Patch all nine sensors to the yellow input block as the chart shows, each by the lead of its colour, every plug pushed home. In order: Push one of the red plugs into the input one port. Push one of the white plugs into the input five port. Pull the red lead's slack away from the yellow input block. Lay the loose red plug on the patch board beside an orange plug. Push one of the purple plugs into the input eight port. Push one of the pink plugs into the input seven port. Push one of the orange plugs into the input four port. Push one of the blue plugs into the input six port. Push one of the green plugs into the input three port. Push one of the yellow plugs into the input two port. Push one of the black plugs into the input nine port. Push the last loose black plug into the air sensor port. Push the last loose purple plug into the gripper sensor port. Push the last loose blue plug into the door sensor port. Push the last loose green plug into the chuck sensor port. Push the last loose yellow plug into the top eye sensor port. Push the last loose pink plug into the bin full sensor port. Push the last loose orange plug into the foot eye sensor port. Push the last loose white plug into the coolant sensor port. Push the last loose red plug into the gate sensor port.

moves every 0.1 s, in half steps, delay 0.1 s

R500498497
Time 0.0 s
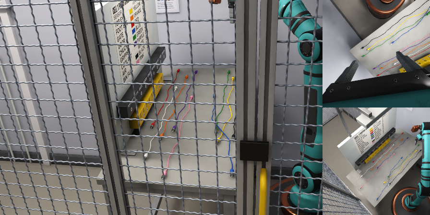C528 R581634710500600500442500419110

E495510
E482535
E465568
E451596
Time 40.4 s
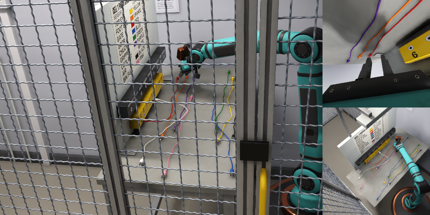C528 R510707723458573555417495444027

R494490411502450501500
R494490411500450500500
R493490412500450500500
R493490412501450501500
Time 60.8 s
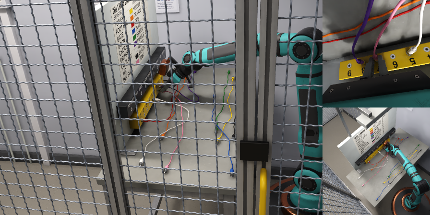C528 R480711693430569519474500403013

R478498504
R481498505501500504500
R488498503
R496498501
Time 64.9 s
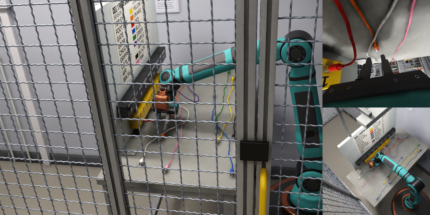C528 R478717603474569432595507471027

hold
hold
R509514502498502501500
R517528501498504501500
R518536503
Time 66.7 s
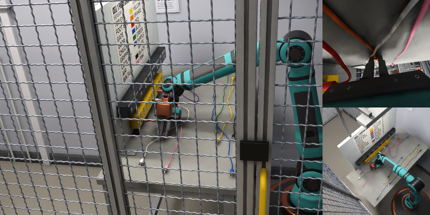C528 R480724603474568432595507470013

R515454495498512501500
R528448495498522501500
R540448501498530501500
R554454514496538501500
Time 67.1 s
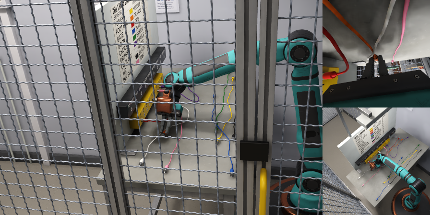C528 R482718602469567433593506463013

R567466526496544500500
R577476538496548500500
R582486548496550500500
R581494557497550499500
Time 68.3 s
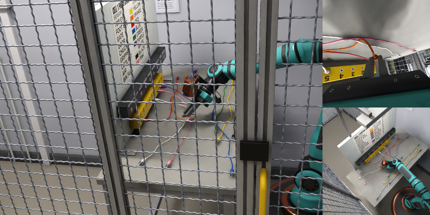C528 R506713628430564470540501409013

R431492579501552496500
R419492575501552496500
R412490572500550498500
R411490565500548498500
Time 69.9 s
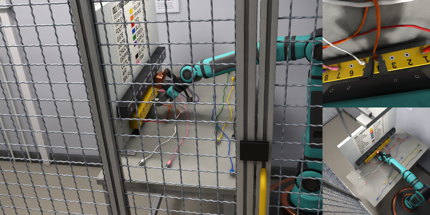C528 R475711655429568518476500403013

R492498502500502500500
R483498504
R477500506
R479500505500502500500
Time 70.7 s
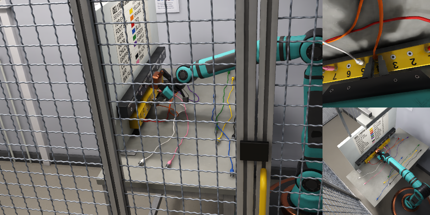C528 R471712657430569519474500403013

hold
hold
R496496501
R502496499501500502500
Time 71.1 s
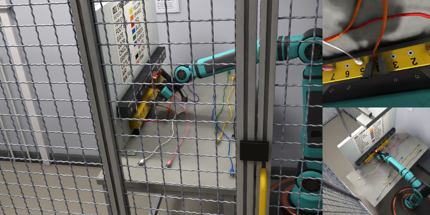C528 R470712657430569518475500403013

R504496499
hold
hold
hold
hold
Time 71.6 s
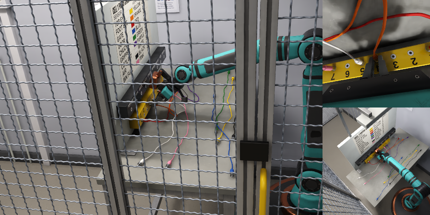C528 R470712657430569519475500403013

R504494499
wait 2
R504496499500500500514
hold
R510486497
R516476498500502500500
R528466503500510500500
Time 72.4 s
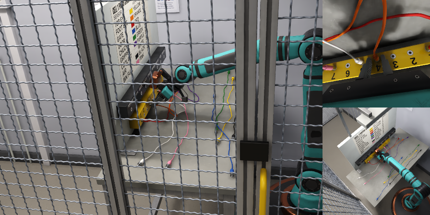C528 R470711657430569519475500403027

R542464510500520500500
R557466517500530500500
R568470525500538500500
R579476531501546502500
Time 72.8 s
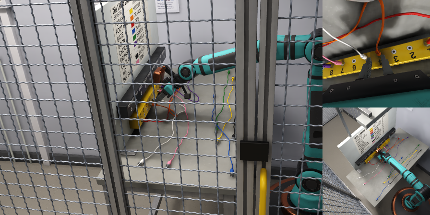C528 R475706658432569524466500406027

R589482537501550502500
R597488544501552502500
R604494548500552500500
R610498551502552499500
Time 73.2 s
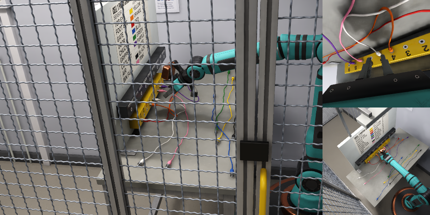C528 R489703663440568541444499417027

R613504553502552499500
R615508555501552499500
R617512557501554499500
R618516556501554498500
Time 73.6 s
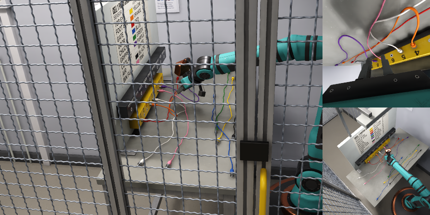C528 R506704672453568556423499436027

R617518553501554498500
R612524551501552498500
R606524547501552498500
R601528545501552498500
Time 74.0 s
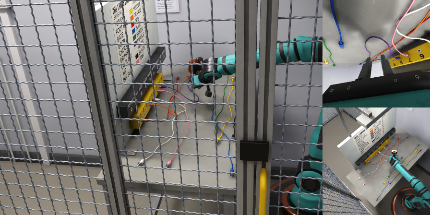C528 R526708681474568568407499464027

R592528540501554498500
R582530534501552498500
R572530530500550498500
R556530523500544500500
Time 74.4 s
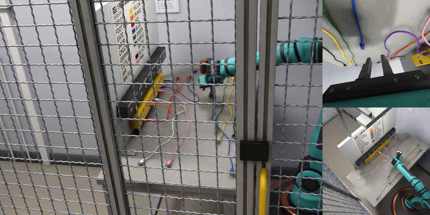C528 R540712688494568573400500492027

R541530514500536500500
R526522508500524498500
hold
hold
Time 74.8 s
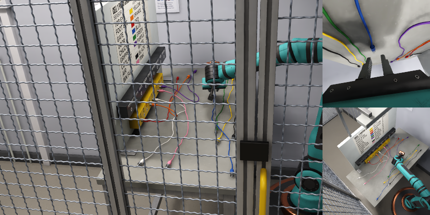C528 R546717690507568573400499510027

hold
hold
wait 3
R500500500
hold
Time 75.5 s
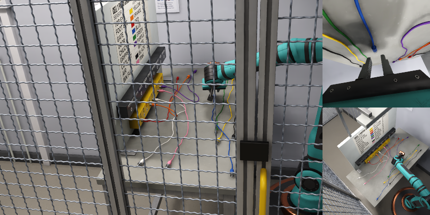C528 R547717691509568572401500512027

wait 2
R502498498
hold
R502500498
R502512500502504502500
R504526502502506502500
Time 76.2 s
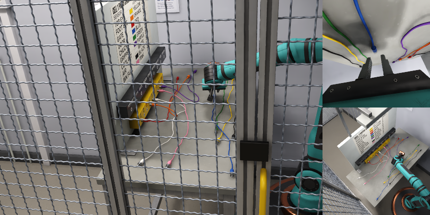C528 R547718691509568572401500512027

R504534501
R504534501500504500500
R504526499
R502518500
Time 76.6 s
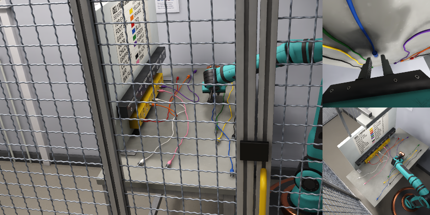C528 R547722691510568573401500515027

hold
hold
hold
R502498500500500500473
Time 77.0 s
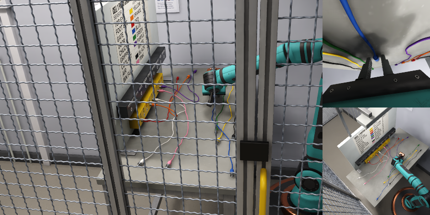C528 R547725691511568572401500515027

hold
hold
hold
R500496498
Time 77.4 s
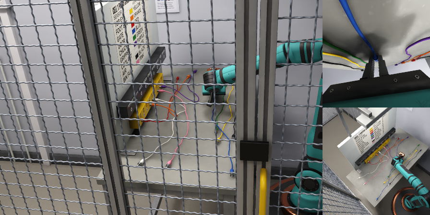C528 R548725691511568572401500515013

R500486498
R500474498500498500500
R495462497500490500500
R489456496500478500500
R477454493500466500500
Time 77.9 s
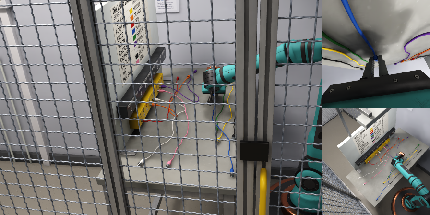C528 R547721691509568573401500513013

R465454492502458502500
R453456487502452502500
R444460484500450502500
R433466481500448502500
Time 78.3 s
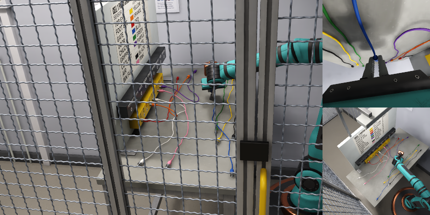C528 R542715690495568573400500493013

R424470479500448502500
R415474478502448502500
R411480476500448500500
R405484476500448500500
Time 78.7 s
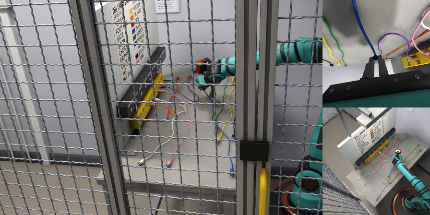C528 R530710687475568569406500466013

R401488477499446502500
R399492477501446503500
R398496478501446503500
R398498479500448503500
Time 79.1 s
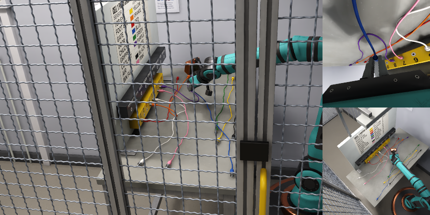C528 R515709683456568559420500440013

R401502480499448502500
R404506483499448501500
R409506486498448501500
R416508491500448503500
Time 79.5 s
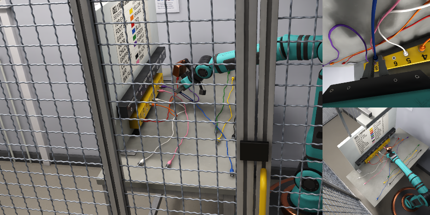C528 R499709680442568544440500420013

R422508493499448503500
R433508498501452502500
R445506501501460502500
R465504503501472502500
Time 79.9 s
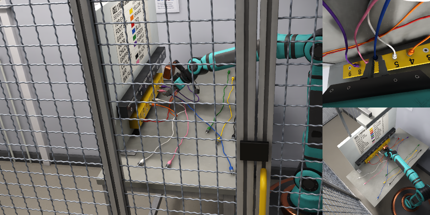C528 R485711679431568524467500405013

hold
hold
hold
hold
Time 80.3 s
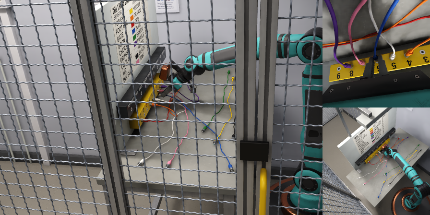C528 R481711679429568518476500403013

hold
hold
hold
R492498502500502498500
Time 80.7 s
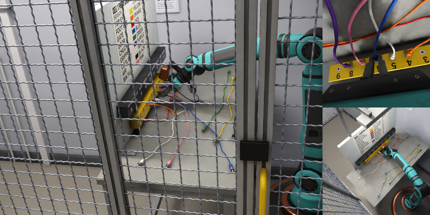C528 R481711679429568517476500403013

R484498504
R479498505
R479498505
R481498505500500502500
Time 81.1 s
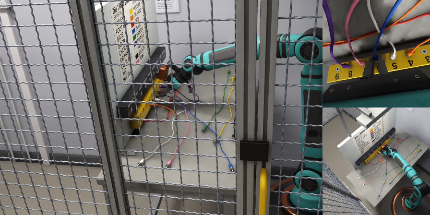C528 R479712680429568518475500403013

R481498505
R481500505
R481500505
R483500504
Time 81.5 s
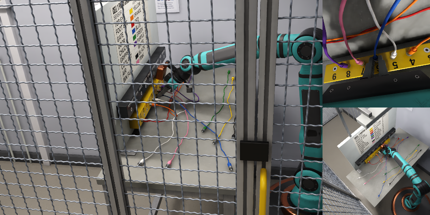C528 R477712681429569518476500403013

hold
R498498500
R504496499500502500500
hold
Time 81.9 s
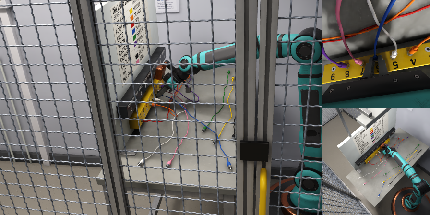C528 R476712681429569518476500403013

hold
R504496499
hold
hold
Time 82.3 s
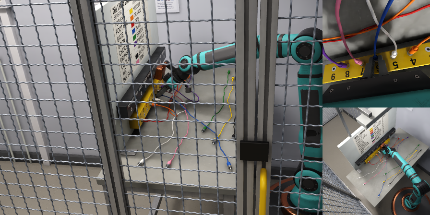C528 R476712681430569518475500403013

hold
hold
hold
hold
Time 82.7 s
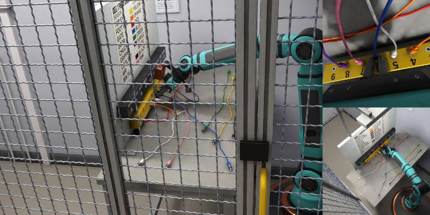C528 R476712681430569518475500403013

hold
R502498500500500500514
R502496500
R508486498
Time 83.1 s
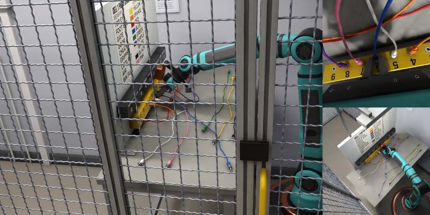C528 R476712681430569518475500403025

R516474492
R535460476500490500500
R555452457500478500500
R575448436500466500500
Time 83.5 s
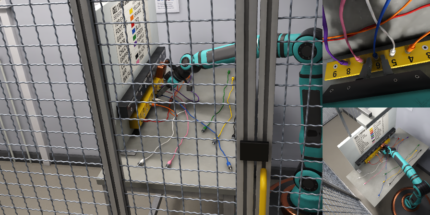C528 R478709680430569517476500403027

R589448418500458500500
R598454405500452500500
R602462397498450500500
R600470392498448500500
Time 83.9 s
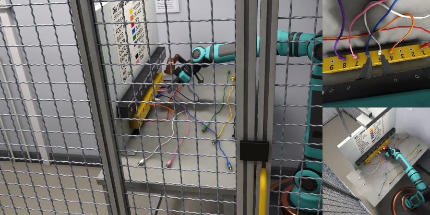C528 R493700666427569500500500400027

R596478391498448500500
R589488393500446500500
R581496394500446500500
R573508397498446500500
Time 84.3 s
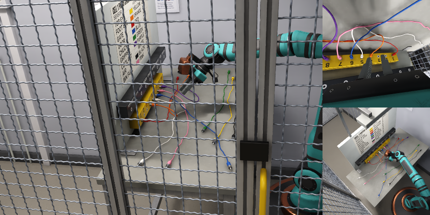C528 R506697651429569482524500403027

R565518399498448499500
R558528403498448499500
R549536406498448499500
R542546409498446499500
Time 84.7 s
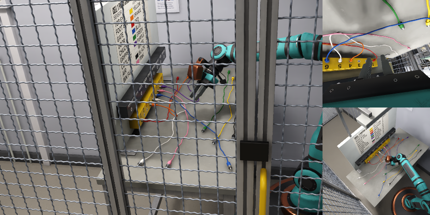C528 R517699635437568463551500414027

R537554411498446499500
R531558417498448499500
R524562424499450499500
R518558434499454499500
